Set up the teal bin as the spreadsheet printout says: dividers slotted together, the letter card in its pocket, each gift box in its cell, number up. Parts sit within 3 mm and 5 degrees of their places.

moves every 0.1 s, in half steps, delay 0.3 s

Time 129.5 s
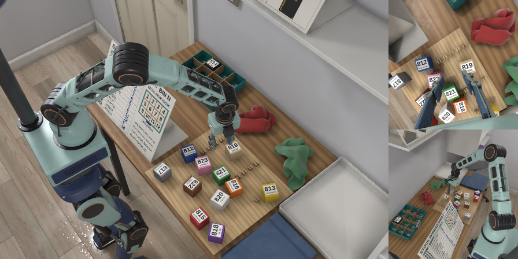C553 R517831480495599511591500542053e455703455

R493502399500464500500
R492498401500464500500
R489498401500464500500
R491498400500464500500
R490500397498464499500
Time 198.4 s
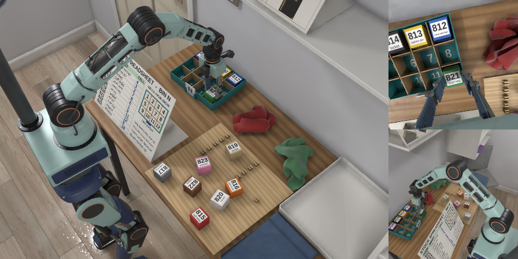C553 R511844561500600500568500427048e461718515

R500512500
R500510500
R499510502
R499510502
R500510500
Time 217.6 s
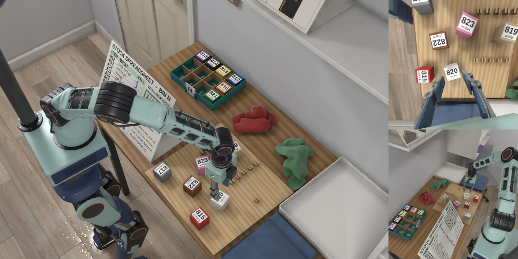C553 R515838440500600500559500581052e448711432

hold
hold
hold
R500508500500500500514
R500516500
R500522500
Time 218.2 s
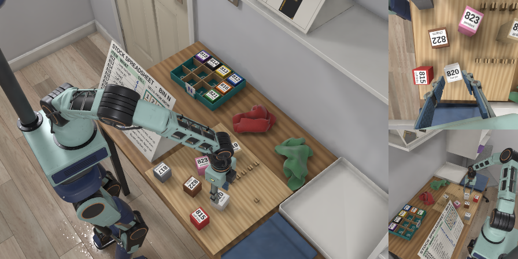C553 R515840440500600500559500581052e449711432

R499522502
R499520502
R502514501
R500512500
R497510500
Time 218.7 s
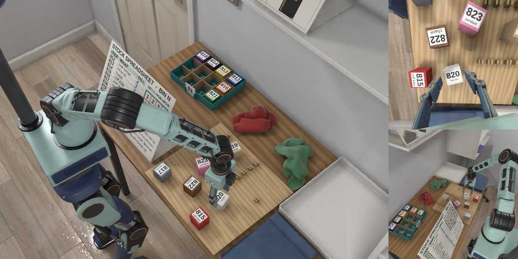C553 R514845440500600500559500581066e451714432

R497506500
R500502500
hold
hold
R500500500500500500478
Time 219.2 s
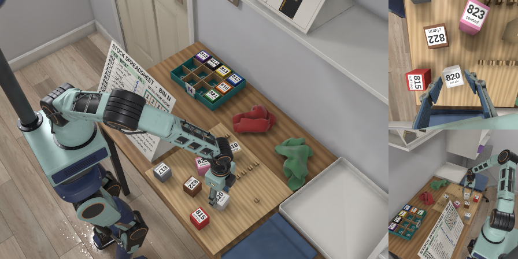C553 R514848440500600500559500581066e452715432

hold
hold
hold
hold
hold
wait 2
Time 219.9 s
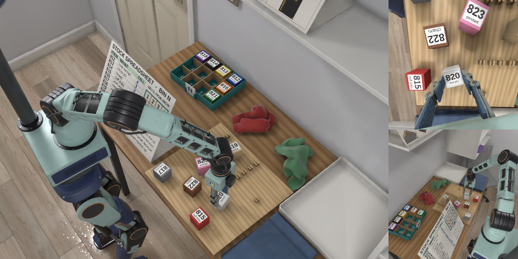C553 R514848440500600500559500581048e452715432

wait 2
R500492500
R501482498
R501470498
R500462500
R499454502
R499448502
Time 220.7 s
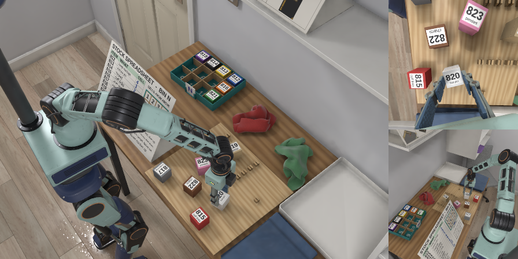C553 R514844440501600500559500581048e451713432

R499444504
R499444512502504501500
R496450529500512500500
R497460549499520502500
R495476568499524502500
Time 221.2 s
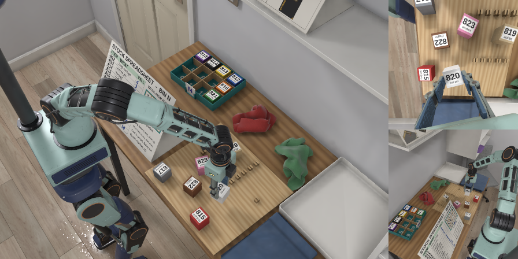C553 R514830441501600500560499580048e445705435

R494492577502528501500
R492500580502530501500
R492502580500532500500e511490540
R492502580500532500500
R491500585500530500500
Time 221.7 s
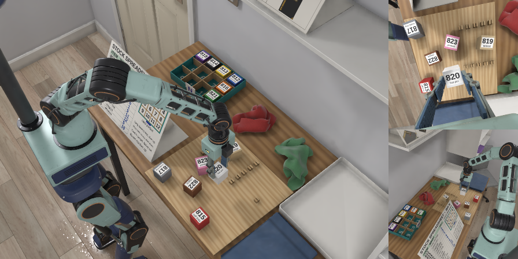C553 R512824459500600500577500564048e445699446

R493500586502530501500
R493502581500530500500
R492502580500530500500
R491500582501530498500
R491500582501532498500
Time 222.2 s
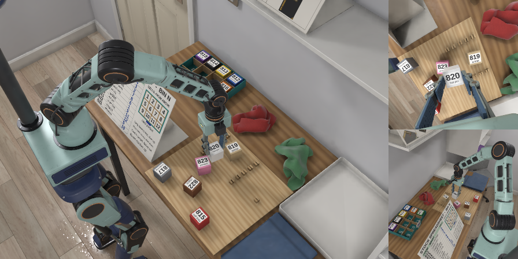C553 R510825481500600499592500539048e449696459

R489500581502532501500
R491500582502530501500
R493500581500530500500
R493500581500530500500
R491502585500532500500
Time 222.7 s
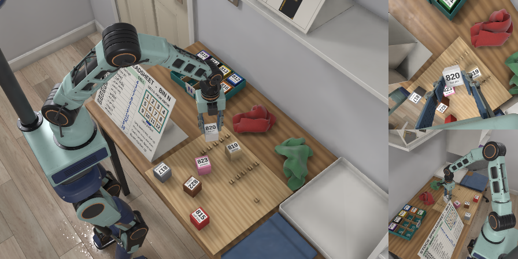C553 R507825504500600500600500510048e451695472

R492504583500532500500
R494502584501530498500
R491500582501530498500
R489498583500530500500
R491500585500530500500
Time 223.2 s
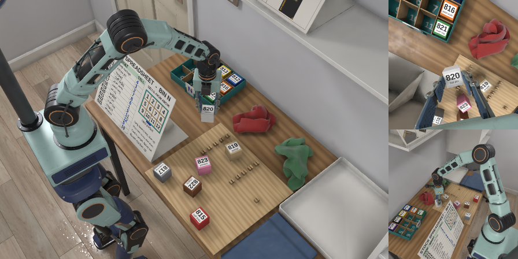C553 R505825527500600500598500480048e452697487

R492502583500530500500
R493502581501530498500
R494502584503530500500
R493502581501530498500
R493500579500530500500
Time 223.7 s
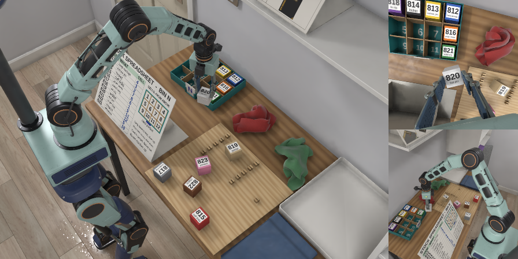C553 R503826550500600499588500452048e452701503

R492502576500530500500
R493508569501526498500
R495524545501518498500
R497536525503510500500e513526517
R499540509
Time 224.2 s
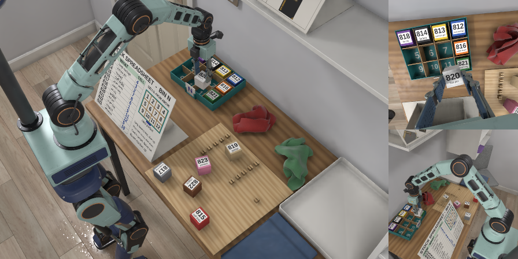C553 R501827571500600499571499430048e452708517

R499534502
R497528500
R498520499
hold
hold
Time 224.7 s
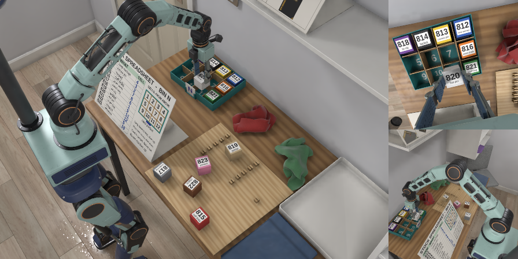C553 R500836574500600500568500427048e454713520

R500500500
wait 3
R500500500497500500500
hold
R500500500500500500500
hold
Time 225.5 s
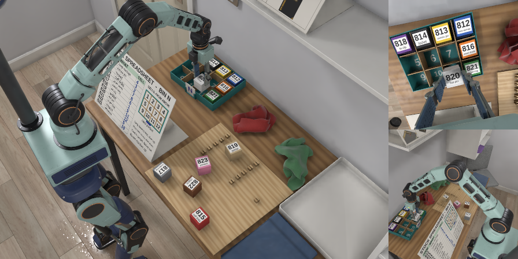C553 R500837574500600500568500427048e454714521

hold
hold
R500504500
R500510500
R500512500
